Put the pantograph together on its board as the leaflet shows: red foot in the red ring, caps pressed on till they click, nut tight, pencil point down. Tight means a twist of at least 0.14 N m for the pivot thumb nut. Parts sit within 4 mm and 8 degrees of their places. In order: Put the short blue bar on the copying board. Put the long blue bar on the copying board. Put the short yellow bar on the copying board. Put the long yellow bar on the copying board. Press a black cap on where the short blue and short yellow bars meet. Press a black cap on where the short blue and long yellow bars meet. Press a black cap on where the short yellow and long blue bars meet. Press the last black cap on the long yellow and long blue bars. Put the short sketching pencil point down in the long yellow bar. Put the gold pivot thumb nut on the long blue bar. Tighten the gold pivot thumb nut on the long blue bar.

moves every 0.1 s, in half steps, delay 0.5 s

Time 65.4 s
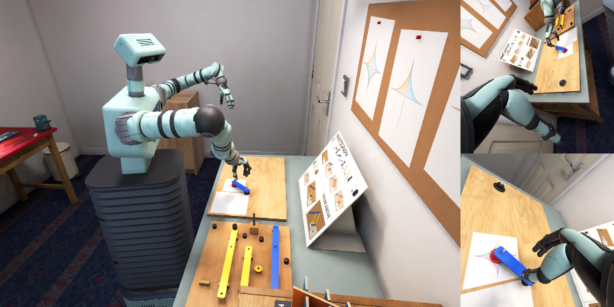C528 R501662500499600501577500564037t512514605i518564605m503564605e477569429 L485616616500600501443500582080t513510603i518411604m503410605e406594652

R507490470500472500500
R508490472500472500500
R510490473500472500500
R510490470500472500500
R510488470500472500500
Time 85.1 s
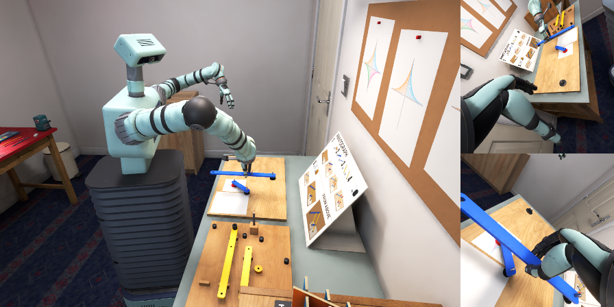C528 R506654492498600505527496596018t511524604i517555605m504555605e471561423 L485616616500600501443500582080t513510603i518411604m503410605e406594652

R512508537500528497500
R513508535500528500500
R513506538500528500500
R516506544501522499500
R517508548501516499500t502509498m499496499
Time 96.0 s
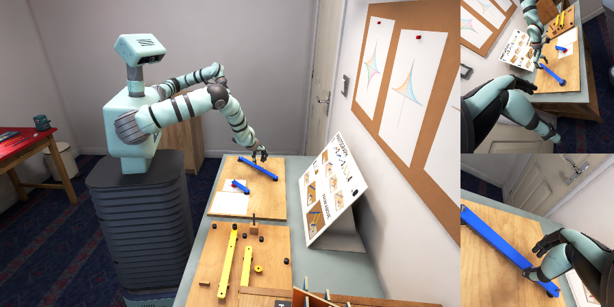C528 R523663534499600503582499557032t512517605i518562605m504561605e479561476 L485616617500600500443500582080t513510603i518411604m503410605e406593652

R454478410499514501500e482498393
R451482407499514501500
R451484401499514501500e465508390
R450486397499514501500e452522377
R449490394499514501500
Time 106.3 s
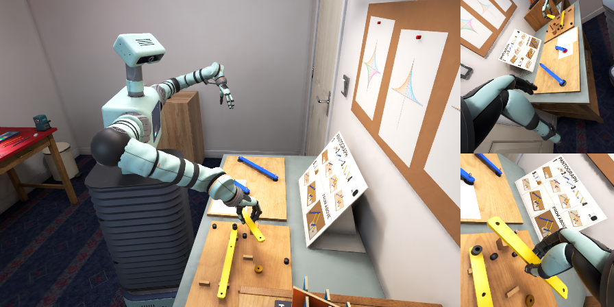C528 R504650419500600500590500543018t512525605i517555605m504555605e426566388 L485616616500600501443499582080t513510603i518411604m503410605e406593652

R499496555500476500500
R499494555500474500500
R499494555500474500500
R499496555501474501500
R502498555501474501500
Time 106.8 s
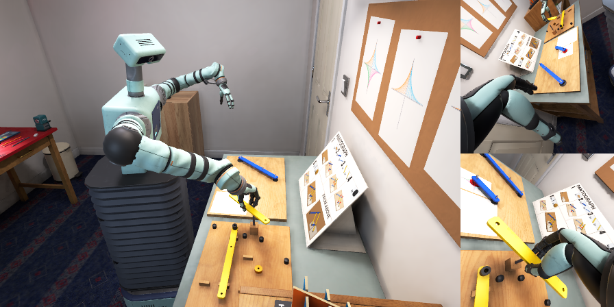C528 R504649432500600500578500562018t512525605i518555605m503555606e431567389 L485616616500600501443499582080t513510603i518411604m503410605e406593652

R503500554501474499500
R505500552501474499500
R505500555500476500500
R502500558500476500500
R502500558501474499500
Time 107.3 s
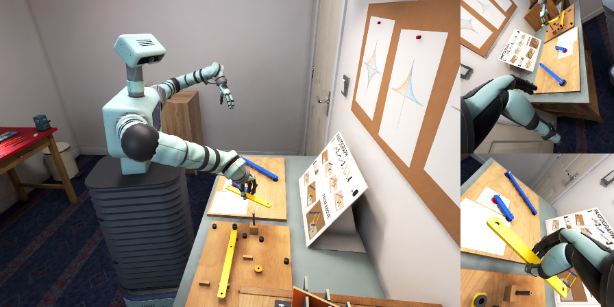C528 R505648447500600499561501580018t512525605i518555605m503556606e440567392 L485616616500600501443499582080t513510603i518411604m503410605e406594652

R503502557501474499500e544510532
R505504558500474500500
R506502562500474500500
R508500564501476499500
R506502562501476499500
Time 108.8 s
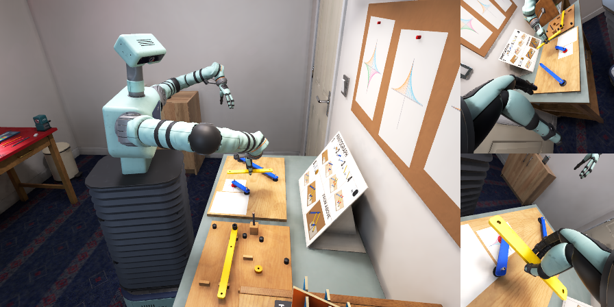C528 R510653497500600500490500599017t513525605i518555605m503555605e475579421 L485616616500600501443499582080t513510603i518411604m503410605e406593652

R496514535499476499500e510540547
R497518528499480499500
R496526521501486499500
R495532517501490499500
R494534514500490500500
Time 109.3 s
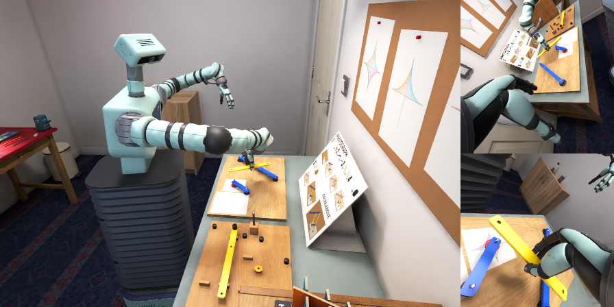C528 R511657512500600500466500594017t513525605i518555605m503555605e481588436 L485616616500600501443500582080t513510603i518411604m503410605e406593652

R496520507
hold
hold
hold
Rt500510497
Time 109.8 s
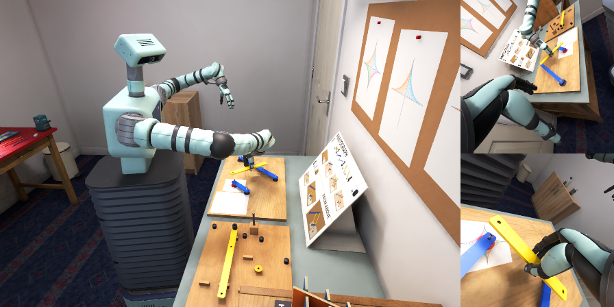C528 R511664520500600500450500587017t513525605i518555605m503555605e483597446 L485616616500600501443500582080t513510603i518411604m503410605e406593652

hold
R500496497
hold
hold
hold
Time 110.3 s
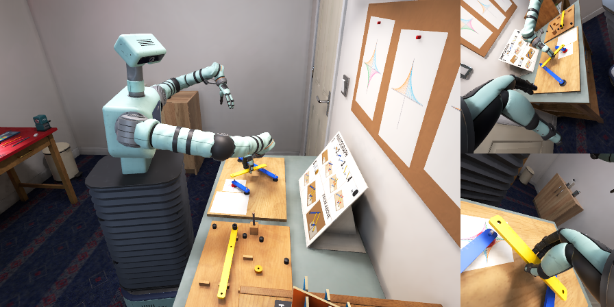C528 R510667521500600500448500585017t513525605i518555605m503555605e483600448 L485616616500600501443500582080t513510603i518411604m503410605e406593652

R497502500501496499500
R497504500500494497500
R497504500500494497500
R496504501500492497500
R496502501501492499500
R497500500503492497500
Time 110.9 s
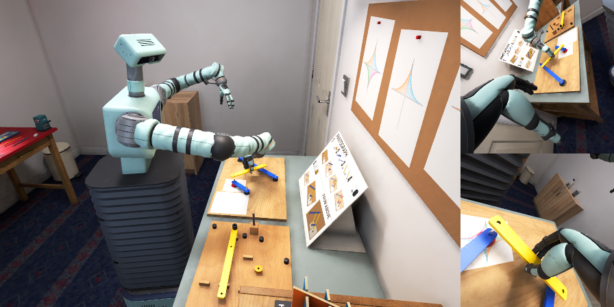C528 R511667521500600500447500585018t513525605i518555605m503555605e483600449 L485616616500600501443500582080t513510603i518411604m503410605e406593652

R499500499
hold
hold
hold
R497498497
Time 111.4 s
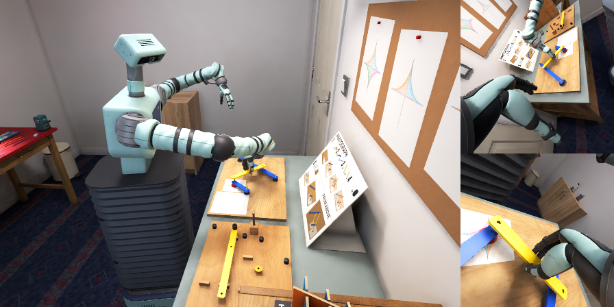C528 R510669521502600501442500581018t513525605i518555605m503555605e483601450 L485616616500600501443500582080t513510603i518411604m503410605e406593652

R499500496
R499502496
R500504497t499510497
R499504499
R497504497
hold
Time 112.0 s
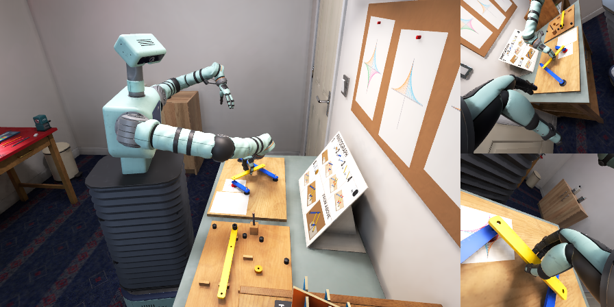C528 R510670521503600501441501580018t513525605i518555605m503555605e483602450 L485616616500600501443500582080t513510603i518411604m503410605e406593652

hold
hold
R497500497
R497504497
R496504499
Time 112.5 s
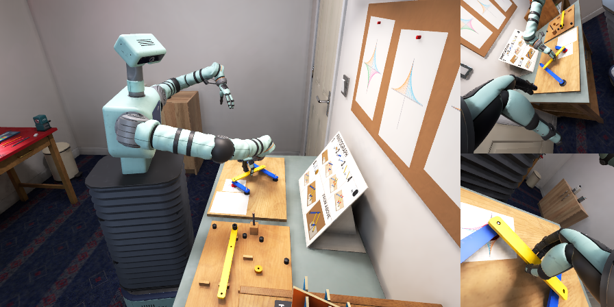C528 R510672521503600501441501580018t512525605i518555605m503555605e482603450 L485616616500600501443500582080t513510603i518411604m503410605e406593652

R497504500
R497504500
R497504497
hold
hold
hold
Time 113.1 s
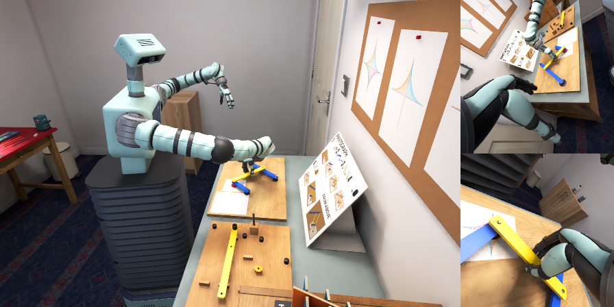C528 R510673521503600501441501580018t512525605i518555605m503555605e482604451 L485616616500600501443500582080t513510603i518411604m503410605e406593652

Rt500505499i500497500m500498500
Rt501500500i500499500m500499500
Rt500499500i500501500m500501500
R499498499t500499500i500502500m500502500
Rt500498500i500503500m500503500
Rt500497500i500503500m500503500
Rt500493500i500505500m500505500
hold
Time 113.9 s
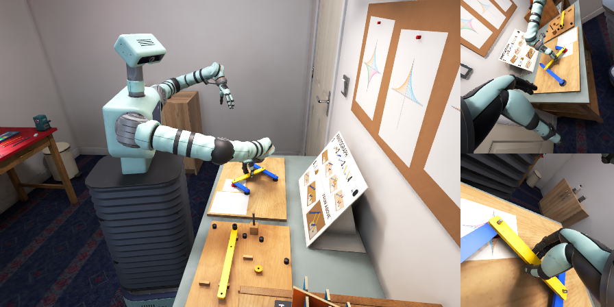C528 R510674521503600501441501580019t512523605i518555605m503555606e482605451 L485616616500600501443500582080t513510603i518411604m503410605e406593652

Rt501496500i500502500
Rt501499500
hold
hold
hold
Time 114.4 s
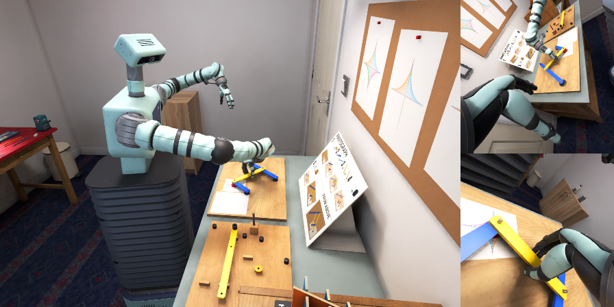C528 R510674521503600501441501580030t512518605i518561605m503560606e482605451 L485616616500600501443500582080t513510603i518411604m503410605e406593652

hold
R496488499
R496476499
R496466499
R499462499
R499470499
R499484499
hold
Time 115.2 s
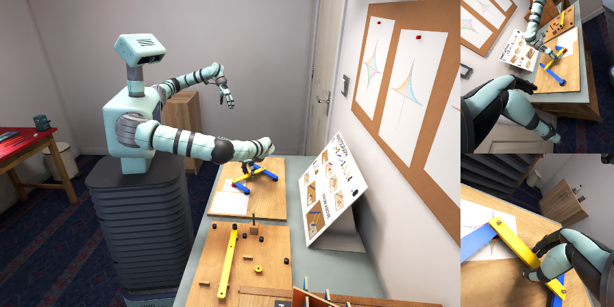C528 R510673521503600501441501580033t513516605i518562605m503562606e482604451 L485616616500600501443500582080t513510603i518411604m503410605e406593652

hold
hold
R498466479499512501500
R500436458499524504500
R497440452499528504500e492452439
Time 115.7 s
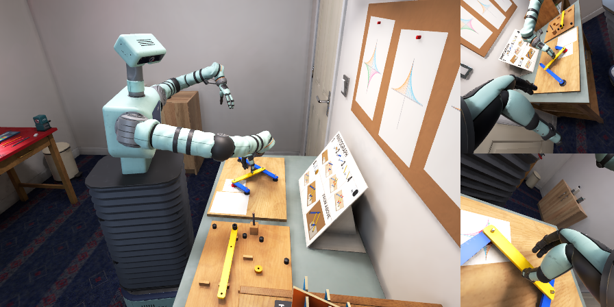C528 R510667521503600501441501580033t513516605i518562605m503562606e483600449 L485616616500600501443500582080t513510603i518411604m503410605e406593652

R492458453500528503500
R491472452500528503500
R491478452500528503500
R490480448500528500500
R490482442500528500500
R488484441501528501500e468474447
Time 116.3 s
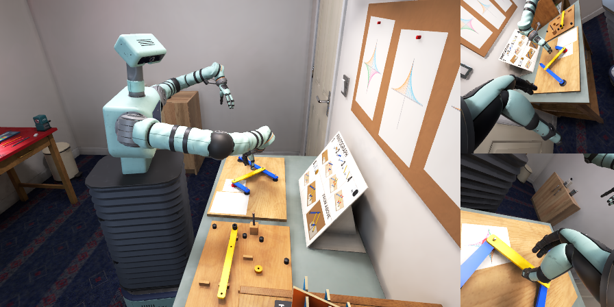C528 R510657515501600500453501588033t513516605i518562605m503562606e482593439 L485616616500600501443500582080t513510603i518411604m503410605e406593652

R487488442501528501500
R487486442500528500500
R487488442499526501500
R490486445499526501500
R490488445500528500500
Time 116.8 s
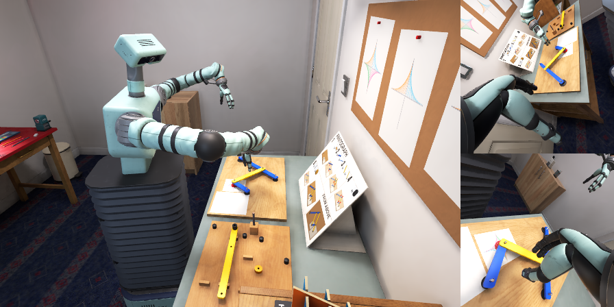C528 R508651501501600500479500598033t513516605i518562605m503562606e475586422 L485616616500600500443500582080t513510603i518411604m503410605e406594652

R488490444500528500500
R488490444500528500500
R490492445500528500500
R490496445499528501500
R488498446499526501500
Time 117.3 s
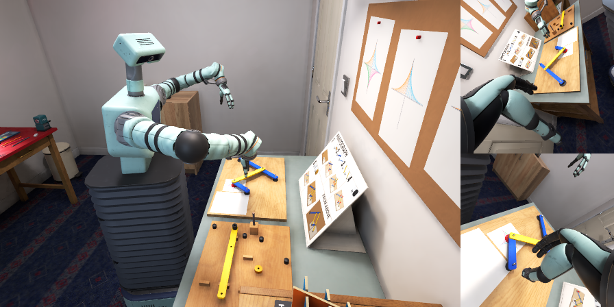C528 R505648485500600500505500600033t513516605i518562605m503562606e465579408 L485616616500600501443500582080t513510603i518411604m503410605e406593652

R485498446500526500500
R484496445500528500500
R485496446500528500500
R487498448500528500500
R490498448500528500500
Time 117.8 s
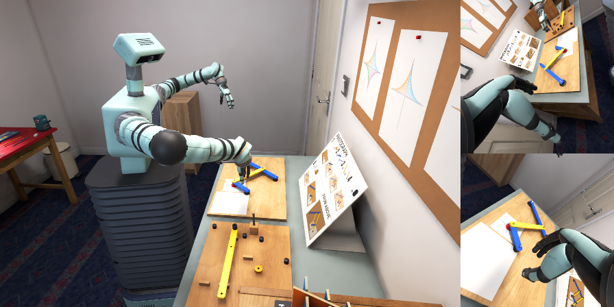C528 R503647470500600500532500595033t513516605i518562605m503562606e452574398 L485616616500600501443500582080t513510603i518411604m503410605e406593652

R492498451500528500500
R491498452500528500500
R490500453500528500500
R487502453499528501500
R487502453499528501500
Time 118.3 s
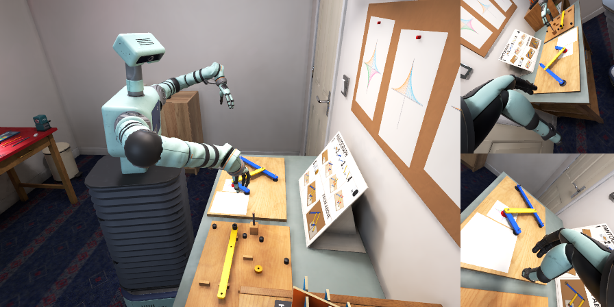C528 R499647455500600500556500583033t513516605i518562605m503562606e439570391 L485616616500600501443500582080t513510603i518411604m503410605e406593652

R488502455500528500500
R490504453500528500500
R490504451500528500500
R490504451500528500500
R491504452499528499500
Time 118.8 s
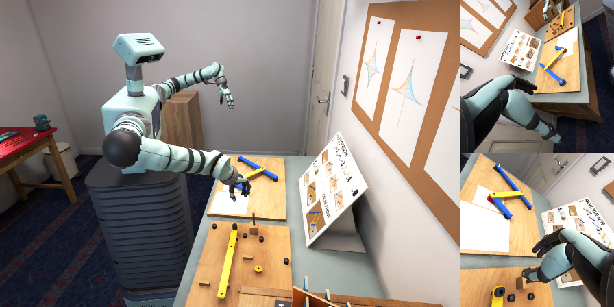C528 R497647442500600500577500564033t513516605i518562605m503562606e429568388 L485616616500600501443500582080t513510603i518411604m503410605e406593652

R491508455499528499500
R490508459500528500500
R491508460499528501500
R491508460499528501500
R491510463500528500500
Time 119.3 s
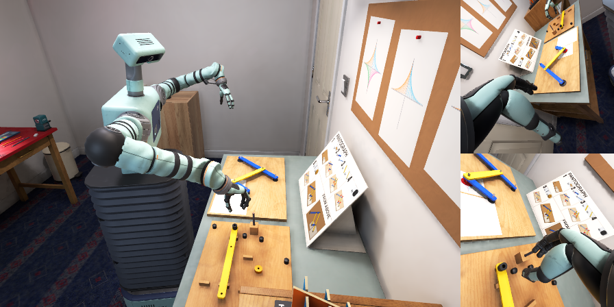C528 R495649429500600501591500541033t513516605i518562605m503562606e420566386 L485616616500600501443500582080t513510603i518411604m503410605e406593652

R490512468499528499500
R488518472499524499500
R488526472500518500500
R488540475500516500500
R487554476500516500500
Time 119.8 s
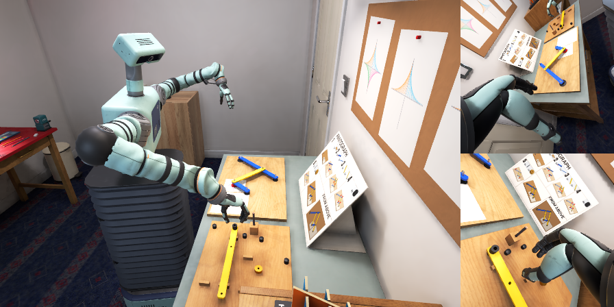C528 R492652416499600500599501513033t513516605i518562605m503562606e416565386 L485616616500600501443500582080t513510603i518411604m503410605e406593652

R486558478500516500500
R486556480500516500500
R491532489499510499500
R496508499
hold
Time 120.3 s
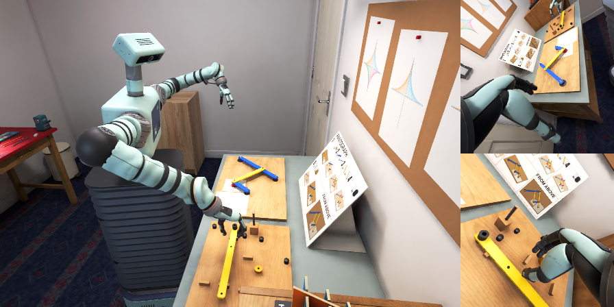C528 R490659409500600500600500494033t513516605i518562605m503562606e417566386 L485616616500600501443500582080t513510603i518411604m503410605e406593652

hold
hold
hold
hold
hold
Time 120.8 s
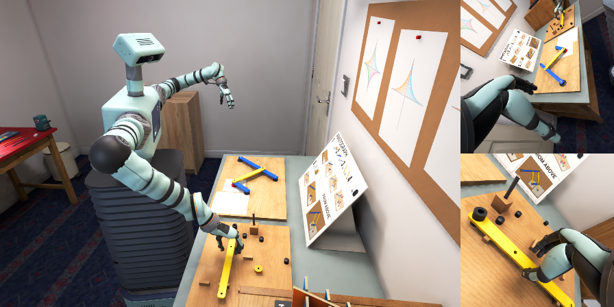C528 R488671405500600500599500484033t513516605i518562605m503562606e422570386 L485616616500600501443499582080t513510603i518411604m503410605e406593652

hold
R499510501
R499522501
R499520499
R499514496
R499508499
R497506500
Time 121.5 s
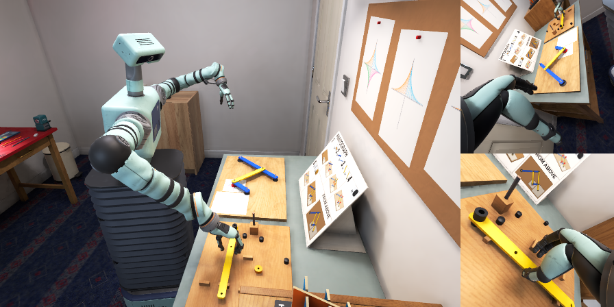C528 R488671405500600500599500484033t513516605i518562605m503562606e422570386 L485616616500600501443500582080t513510603i518411604m503410605e406593652

hold
hold
hold
Rt500506500i500495500m500494500
hold
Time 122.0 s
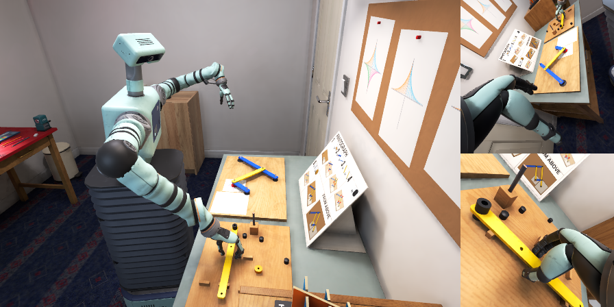C528 R488676405500600500599500484033t513516605i518562605m503562606e425574386 L485616616500600501443500582080t513510603i518411604m503410605e406593652

Rt500506500i500495500m500494500
Rt500505500i500495500m500494500
Rt500505500i500495500m500494500
Rt500500499i500495500m500499499
Rt500504499i500499500m500498499
Rt501509497i500497498m500497498
Rt501513497i500496498m500496499
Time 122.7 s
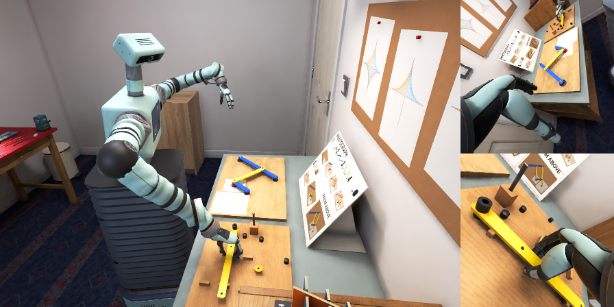C528 R488677405500600500599500484021t513522605i518556605m503556606e426574386 L485616616500600501443500582080t513510603i518411604m503410605e406593652

Ri500495498
Rt500510498
R497492500m501495498
R499482499
R500476500
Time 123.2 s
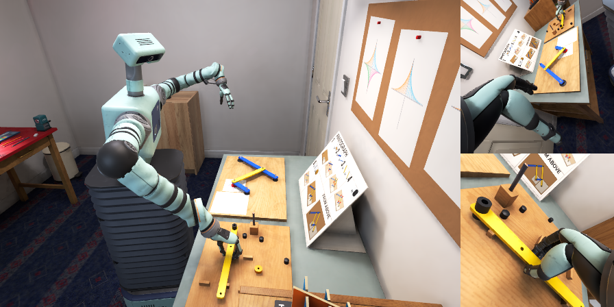C528 R488677405500600500599500484019t513523605i518554605m503554606e426574386 L485616616500600501443500582080t513510603i518411604m503410605e406593652

R497474500
R499472501
R501468501
R501464501
R501462501
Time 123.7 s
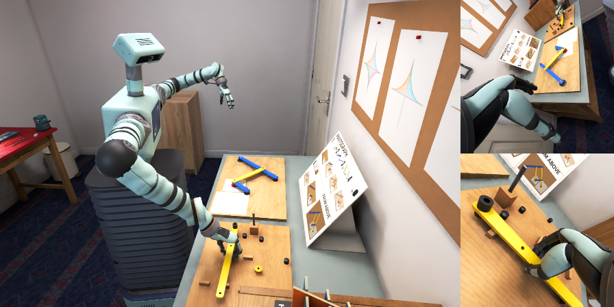C528 R488675405500600500599500484018t513524605i518554605m504554606e425573386 L485616616500600501443499582080t513510603i518411604m503410605e406593652

R500472500
hold
hold
hold
R499456507500494500500
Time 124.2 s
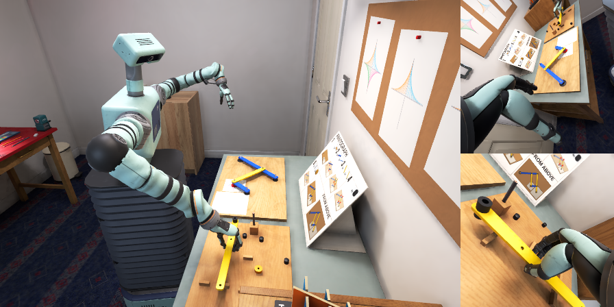C528 R488666405500600500599500484018t513524605i518554605m504554606e419568386 L485616616500600501443499582080t513510603i518411604m503410605e406593652

R499418513500488500500
R499422518500484500500
R499446521500484500500
R502468524501482501500
R504482524501478501500
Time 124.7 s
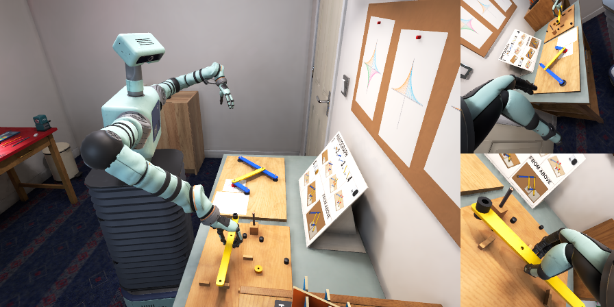C528 R489663405500600500599500485018t513524605i518554605m504554606e416566386 L485616616500600501443499582080t513510603i518411604m503410605e406593652

R504488524501476499500
R502490524501476499500
R500490525500478500500
R502490527500478500500
R503492528500478500500
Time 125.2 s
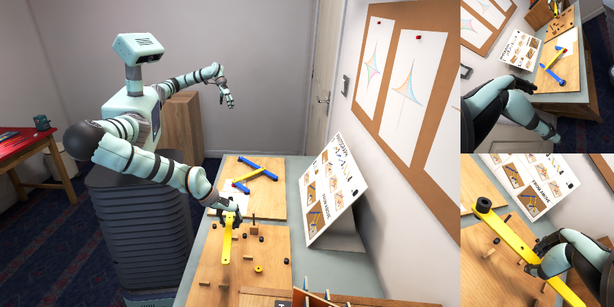C528 R489648410500600500600500498017t513524605i518554605m504554606e410562387 L485616616500600501443500582080t513510603i518411604m503410605e406593652

R505492530500478500500
R506492528501476499500t501510497
R506492528501476499500
R506492528500478500500
R506494528500478500500
